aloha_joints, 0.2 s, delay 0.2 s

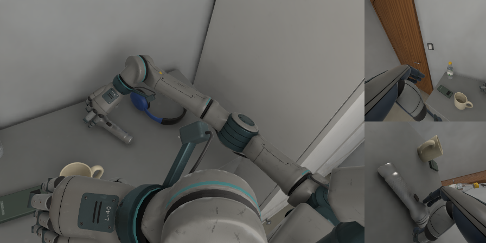R joints 85 10 117 32 76 84 62, 738 -39 981, 44 8 -89, -17 98 0, 62, tips 15 9 122, 24 86 123, 6 87 123, -9 32 79, -18 32 71. L joints 11 124 -124 105 63 131 -140, 350 245 1385, 36 -27 -89, -71 -70 -8, 93, tips 15 10 122, 21 -103 119, 4 -105 123, -13 -106 119, -28 -102 98. Torso joints 779. Camera 178 346 1781, 35 -55 -76, -71 -68 17
[0.190, 2.158, -2.160, 1.835, 1.093, 2.285, -2.444, 1.00, 0.015, 0.010, 0.122, 0.021, -0.103, 0.119, 0.004, -0.105, 0.123, -0.013, -0.106, 0.119, -0.028, -0.102, 0.098, 1.480, 0.181, 2.042, 0.556, 1.320, 1.474, 1.074, 0.67, 0.015, 0.009, 0.122, 0.024, 0.086, 0.123, 0.006, 0.087, 0.123, -0.009, 0.032, 0.079, -0.018, 0.032, 0.071, 0.779]

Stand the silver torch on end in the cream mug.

[0.191, 2.158, -2.160, 1.836, 1.093, 2.285, -2.444, 1.00, 0.015, 0.010, 0.122, 0.021, -0.103, 0.119, 0.004, -0.105, 0.123, -0.013, -0.106, 0.119, -0.028, -0.102, 0.098, 1.468, 0.166, 2.044, 0.528, 1.325, 1.458, 1.056, 0.62, 0.015, 0.011, 0.122, 0.024, 0.083, 0.123, 0.006, 0.083, 0.123, -0.009, 0.031, 0.077, -0.018, 0.032, 0.071, 0.779]
